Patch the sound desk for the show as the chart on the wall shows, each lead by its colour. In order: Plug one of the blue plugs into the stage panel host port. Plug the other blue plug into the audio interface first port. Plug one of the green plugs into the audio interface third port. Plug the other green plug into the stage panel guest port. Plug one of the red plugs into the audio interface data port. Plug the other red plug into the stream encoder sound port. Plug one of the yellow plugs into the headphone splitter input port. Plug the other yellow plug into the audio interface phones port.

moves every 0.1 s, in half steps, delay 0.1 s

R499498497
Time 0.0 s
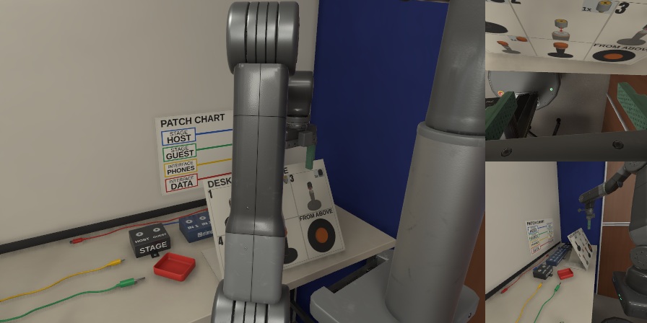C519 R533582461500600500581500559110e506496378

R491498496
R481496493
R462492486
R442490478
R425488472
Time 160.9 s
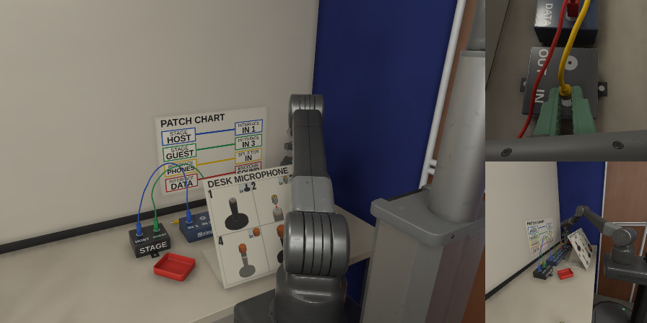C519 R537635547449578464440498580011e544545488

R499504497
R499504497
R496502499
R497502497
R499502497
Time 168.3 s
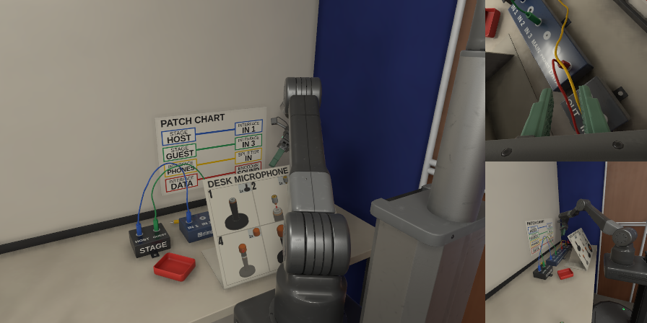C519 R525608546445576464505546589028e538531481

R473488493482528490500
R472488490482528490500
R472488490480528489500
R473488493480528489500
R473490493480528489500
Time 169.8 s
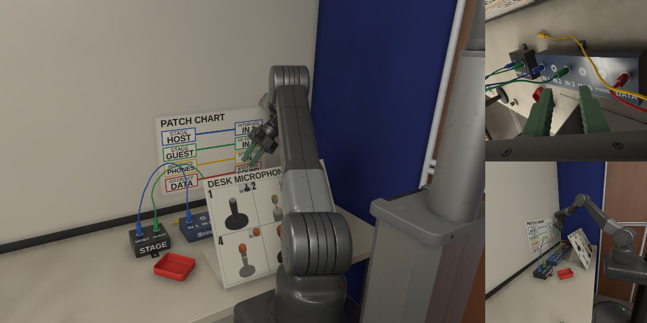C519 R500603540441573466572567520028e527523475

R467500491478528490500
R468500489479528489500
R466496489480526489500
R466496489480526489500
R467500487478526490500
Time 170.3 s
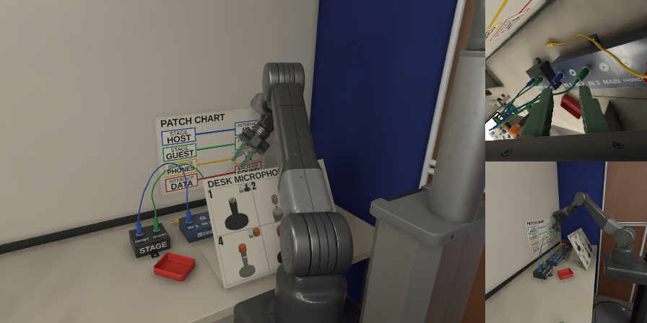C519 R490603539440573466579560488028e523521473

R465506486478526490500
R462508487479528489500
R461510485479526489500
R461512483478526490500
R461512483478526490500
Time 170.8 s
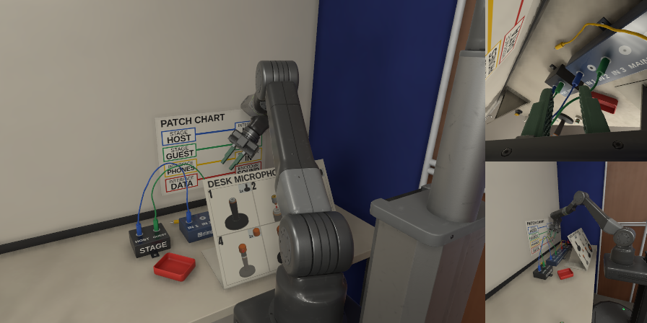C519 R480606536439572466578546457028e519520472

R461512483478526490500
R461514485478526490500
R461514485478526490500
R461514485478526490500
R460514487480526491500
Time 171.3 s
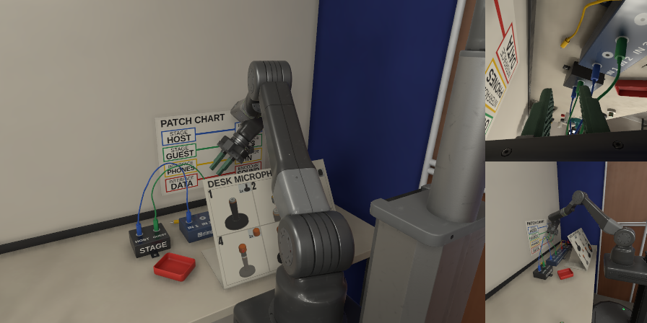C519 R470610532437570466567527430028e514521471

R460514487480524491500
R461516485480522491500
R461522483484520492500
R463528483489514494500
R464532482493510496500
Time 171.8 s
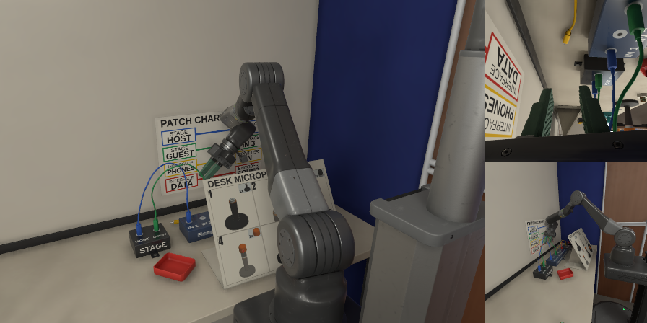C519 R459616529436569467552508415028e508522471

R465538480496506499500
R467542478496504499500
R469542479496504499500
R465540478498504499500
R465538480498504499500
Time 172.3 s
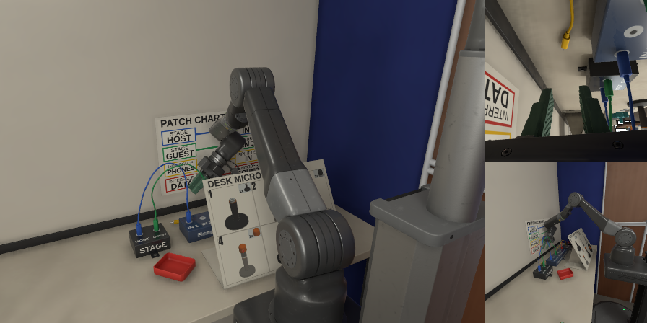C519 R450627524436569468547503412028e502526472

R470534482497504497500
R478528484
R485518489
R490510492500502500500
R495504496
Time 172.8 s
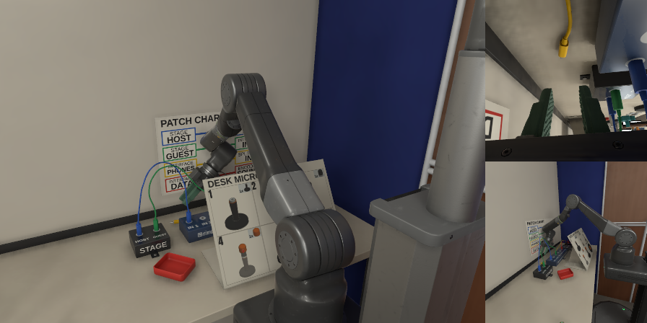C519 R443634520436570468546501411028e498529472

hold
hold
hold
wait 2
R503498499
hold
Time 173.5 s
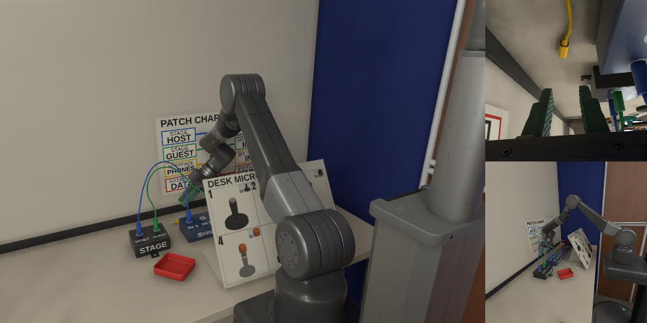C519 R443635520436570468545501411028e498529472

hold
hold
R499504497
R495510496
R493520496500502500500
R492526493500504500503
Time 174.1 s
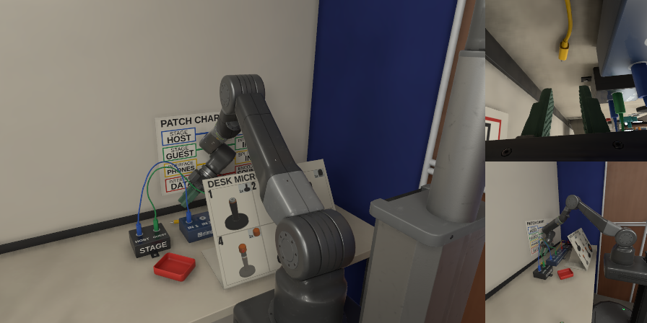C519 R442637520436570468545501411028e497530473

R490534492500504500500
R488536492500504500500
R487536494500504500500
R489530494500504500496
R493526496
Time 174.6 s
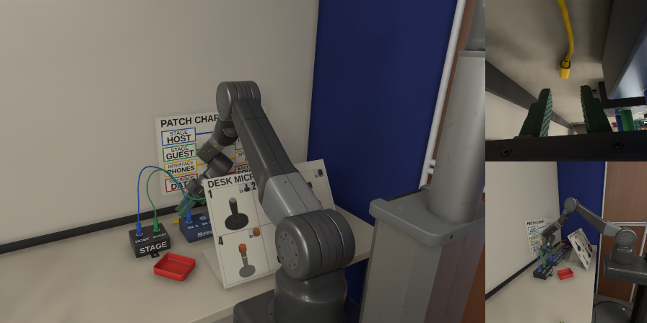C519 R439646519435570470541500409031e494535475

R495522496
R497516497502502501506
R499512497
R501506498500500500500
R501504498
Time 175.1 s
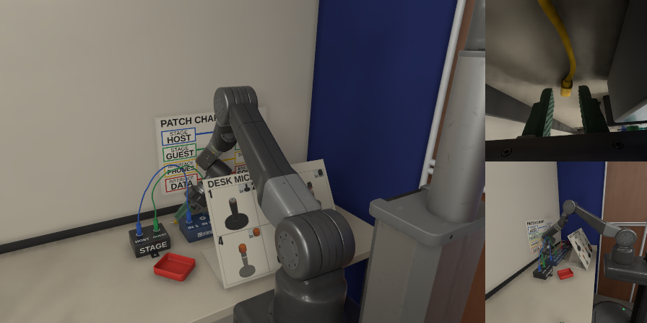C519 R438651518434570472540501408027e493538476

hold
hold
hold
hold
hold
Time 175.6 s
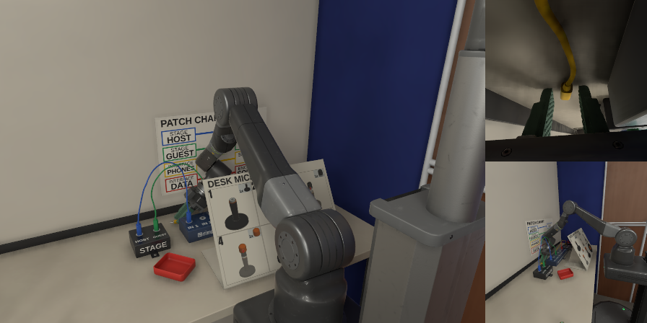C519 R438652518434570471540500409027e493538476

hold
hold
hold
hold
hold
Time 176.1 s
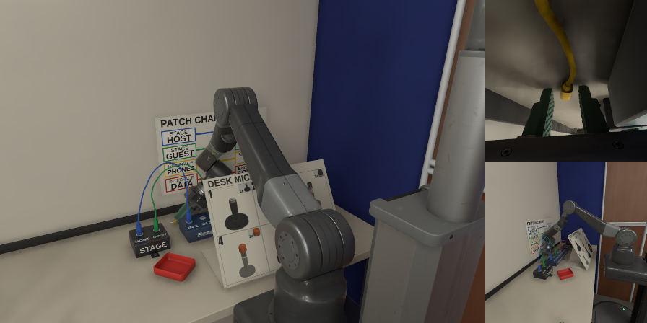C519 R438652518434570471540500409027e493538476

hold
R501500498500500500493
R499500497500500500473
hold
hold
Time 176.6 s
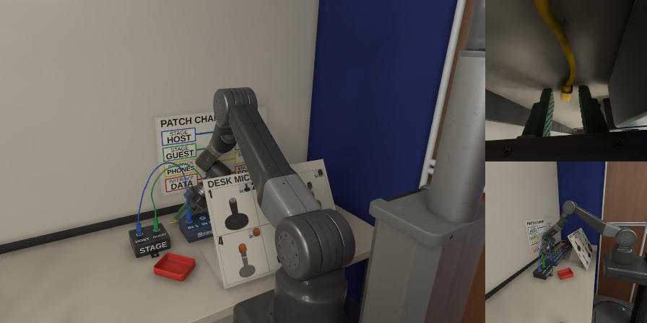C519 R438652518434570471540500409027e493538476

hold
hold
hold
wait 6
R502494501
R504490501
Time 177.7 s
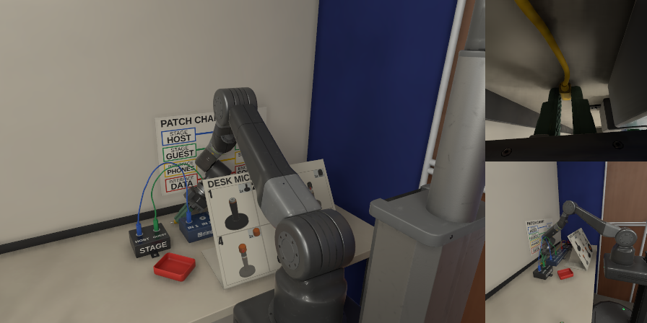C519 R438652518434570471540500409011e493538476

R508480503501500496500
R511474504502500494500
R515468507504500493500
R518468508505500491500
R524470510505502485500
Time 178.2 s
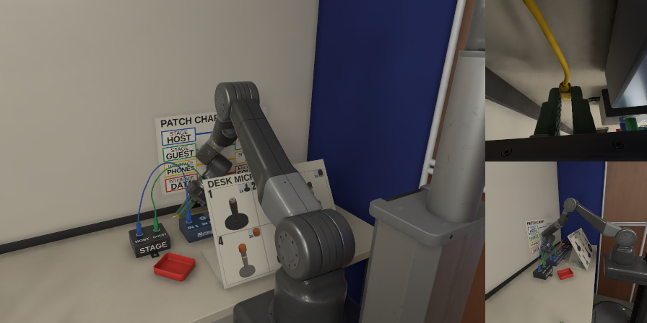C519 R441645520438574473540501408011e495533473

R530474512506502481500
R535476516510502476500
R540478520511504472500
R542480518512504470500
R544482519513504468500
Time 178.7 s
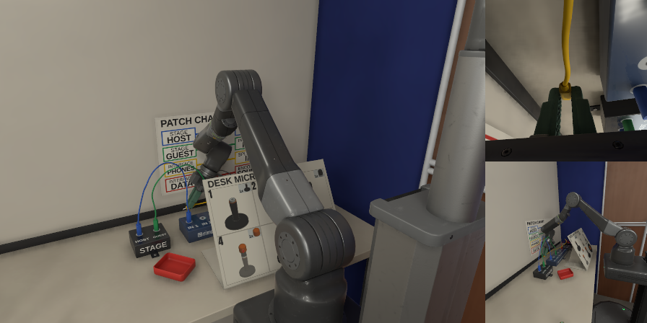C519 R451639525455588482537500407011e495525468

R545482517511504468500
R543480517511506468500
R544482515512506470500
R544482515512506470500
R544484513508508469500
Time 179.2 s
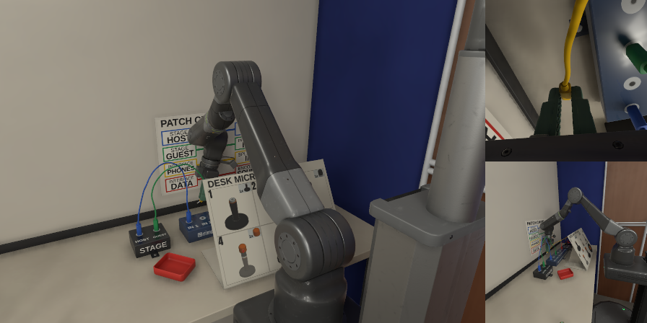C519 R463634530482598493532500405011e494520463

R541488510508512469500
R540490505506514470500
R539492503505514472500
R540494501505516472500
R540494501503516472500
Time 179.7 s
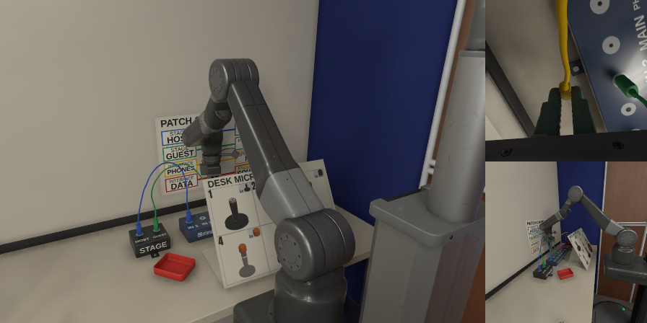C519 R473632532508600499519498402011e492519461

R540492499503516472500
R540492499506516470500
R539492496506516470500
R537494496503518472500
R535496495501518473500
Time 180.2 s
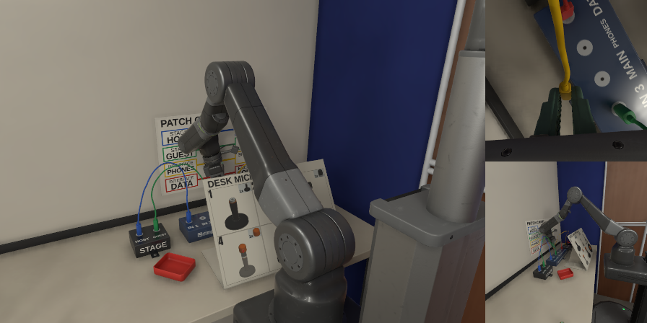C519 R484631532534594499503498400011e490521461

R534498493501516473500
R530500487499516472500
R527502482497518472500
R523504480497518472500
R523504480496516473500
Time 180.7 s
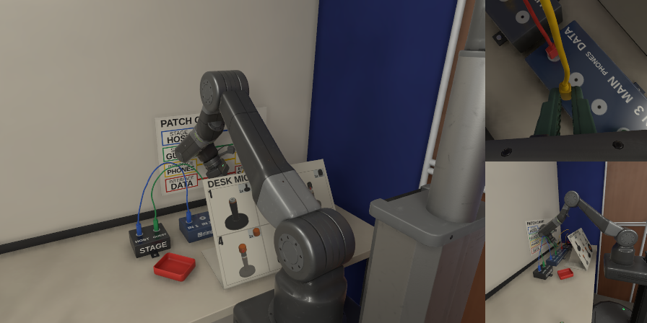C519 R492631529557582491486498401011e486528465

R520506484497514478500
R518508485498512480500
R512508489498508487500
R506506494498504493500
R503504497
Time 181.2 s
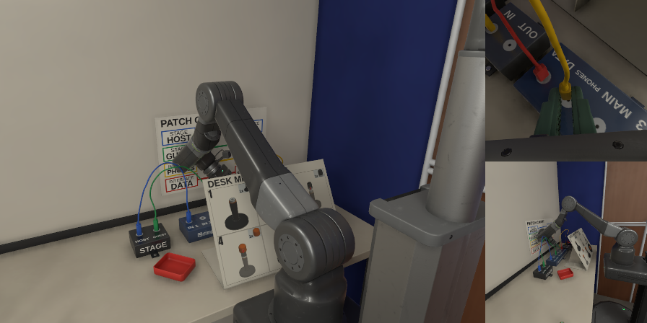C519 R496633526567572483477499403011e483534468

R503504497
hold
hold
hold
R501504498501500498500
R501508496
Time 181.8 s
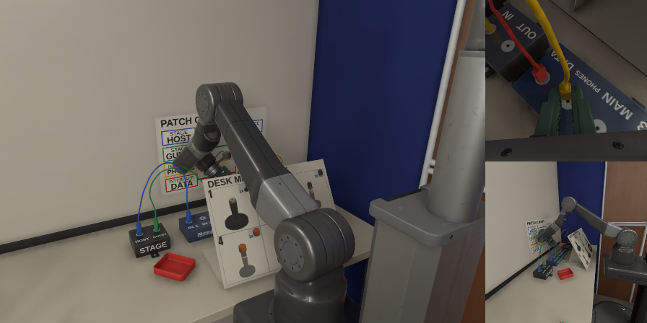C519 R496634526568572483477499403011e483535468

R501510498
R501508498
R501506498
R501506498
R502506501
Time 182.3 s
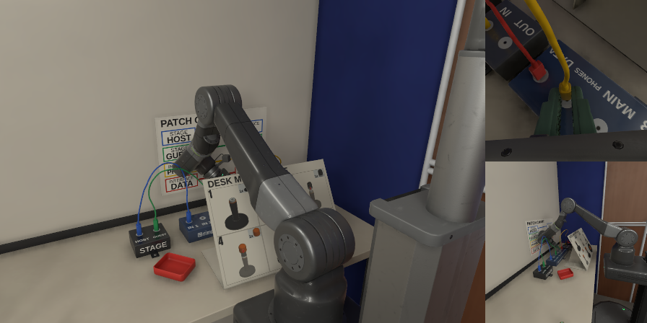C519 R496637526568571483477499403011e482536469

R502504501
R501504498
R501504498
hold
R503502499
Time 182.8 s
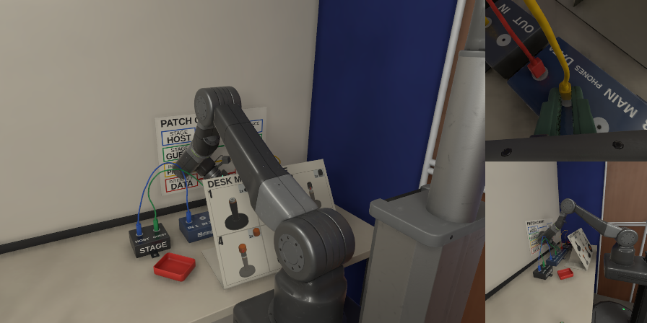C519 R496638526568571483477499403011e482537469

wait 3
R503504499
R503508499
R501510498
R501508498
R503508499
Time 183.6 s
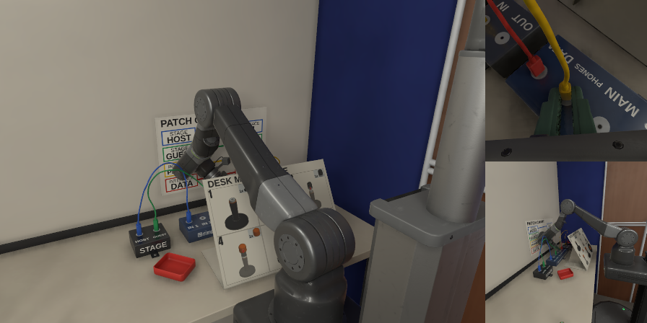C519 R496639526568571483477499403011e482538470

R503510499
R503512499
R503514499
R503512499
R503512499
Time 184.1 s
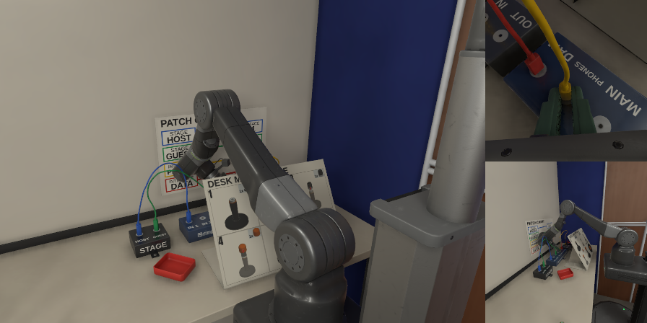C519 R496641526568571483477499403011e481539470

R503512499
R503514499
R503514499501500503500
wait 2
R503510499
R503506499
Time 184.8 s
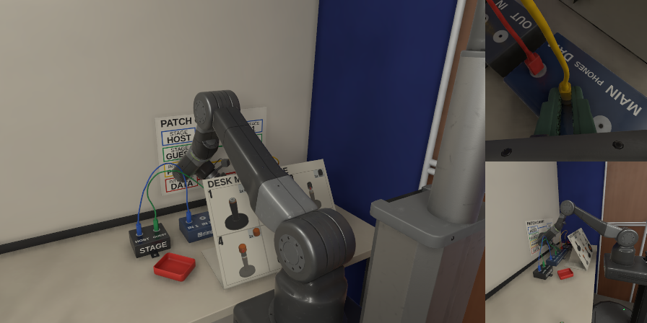C519 R496641526569570483476500403011e481540470

R501502498
R501500498
R503498499
R503496499
hold
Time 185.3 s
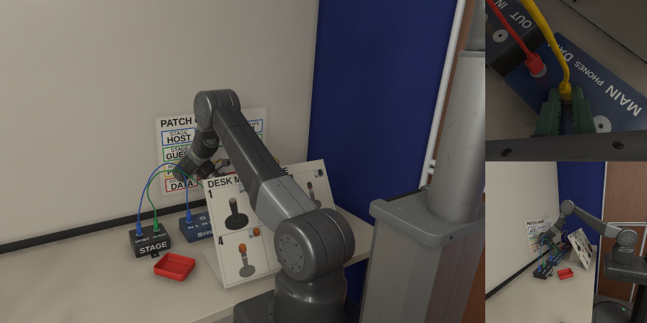C519 R496641526568571483476500403011e481539470

hold
hold
R501498498
R501500498500500500517
hold
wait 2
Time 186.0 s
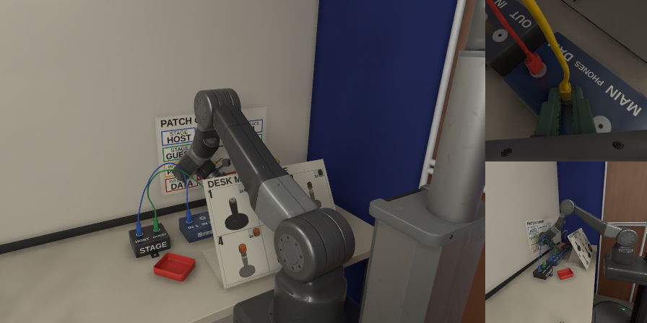C519 R496641526568572483476500403023e482539470

hold
R503500499
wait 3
R498496499
R496492501501498503500
R493484502503496505500
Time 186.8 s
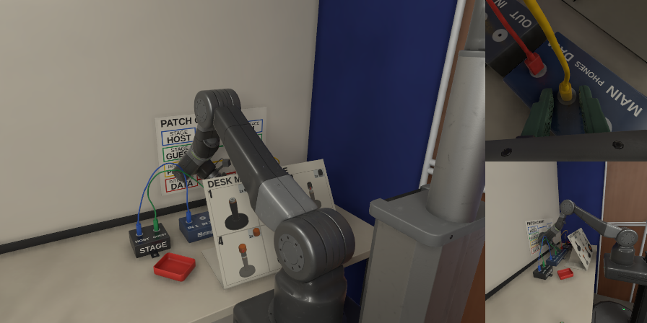C519 R496641526568572483477500403028e482538470

R491478501502494507500
R489474502501494509500
R485470506502494511500
R485464506504492514500
R485458506503492516500
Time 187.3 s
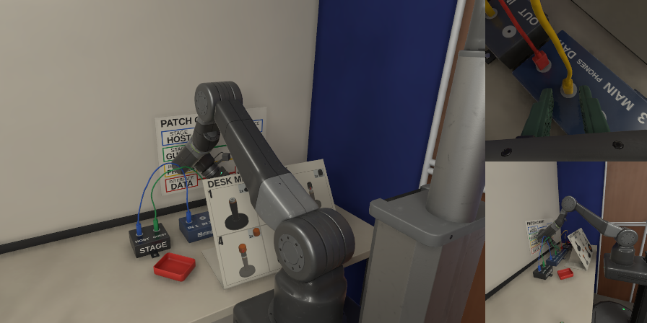C519 R492634527562577488482500402028e484531466

R484448505502492520500
R482440509502490524500
R481432506504490527500
R481430506505494529500
R488430504505500529500
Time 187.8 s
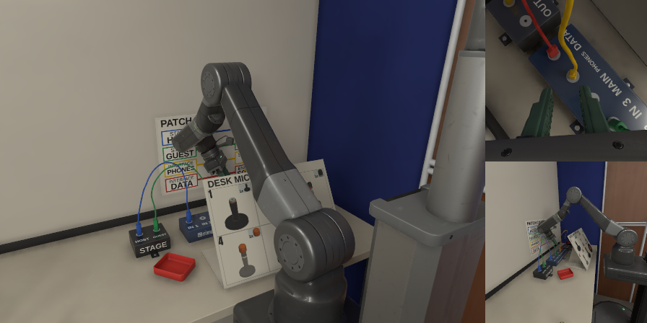C519 R487619529545589496491500400028e491517457

R496434505506506527500
R502436501504512525500
R505438497504518525500
R509440499504522525500
R510440501505522523503
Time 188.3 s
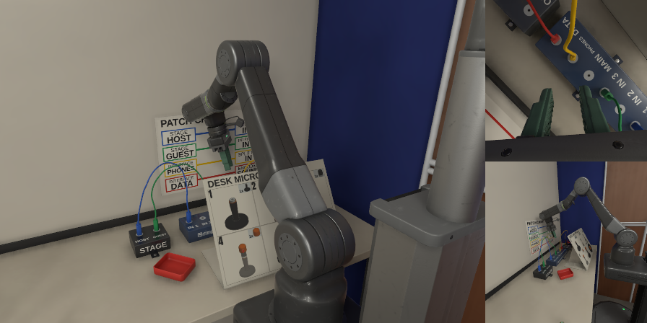C519 R486601530522598497480501402028e501506450

R512444502506524519500
R515448501505526516508
R518456502506528515500
R520460504505530510506
R520464504506530508500
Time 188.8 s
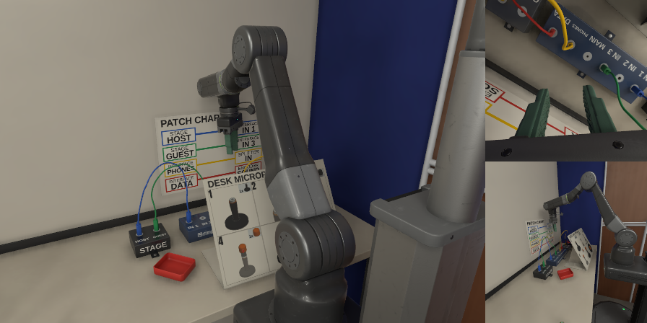C519 R491587531505600499457501410042e509500445

R521466505506530506506
R524468504506532506500
R521466505506532508506
R521468507504532508500
R519468506504530506504
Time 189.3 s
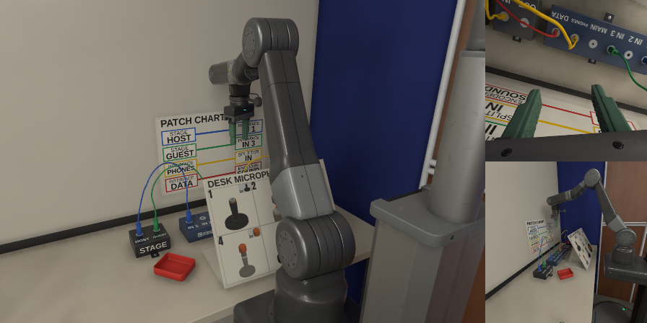C519 R497578534498600504432502427054e514497442

R518470504504528506500
R516474503505524504500
R512480502503516503500
R508486501503510503500
hold
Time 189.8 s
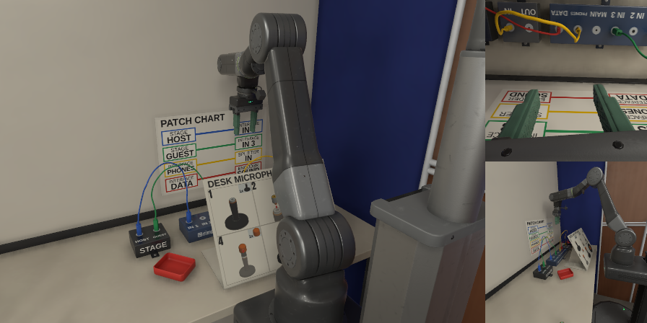C519 R501572535495600508418501443058e517495439

R501498496500502500505
hold
hold
hold
R501498498500500500497
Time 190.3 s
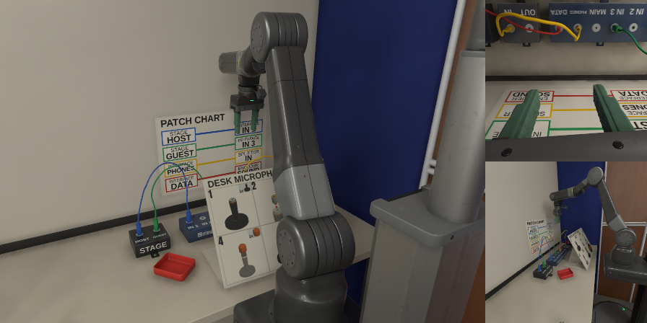C519 R501572535495600508417500444063e517495439

hold
hold
hold
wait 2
R499500496
hold
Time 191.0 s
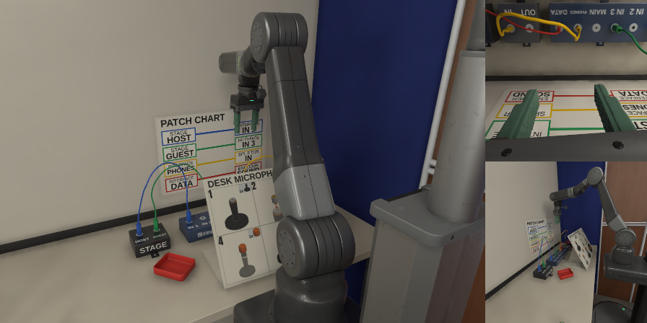C519 R501572535495600508417500444060e517495439

hold
hold
hold
hold
hold
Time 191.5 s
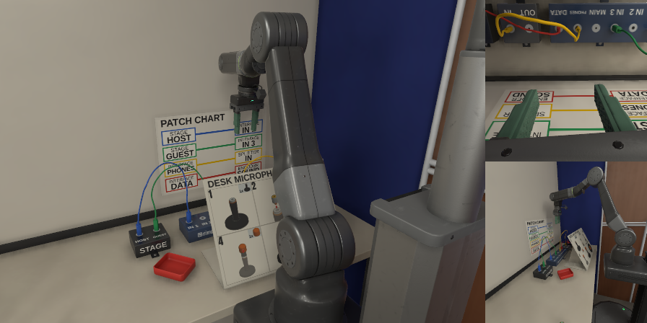C519 R501572535495600508417500444060e517495439

hold
hold
hold
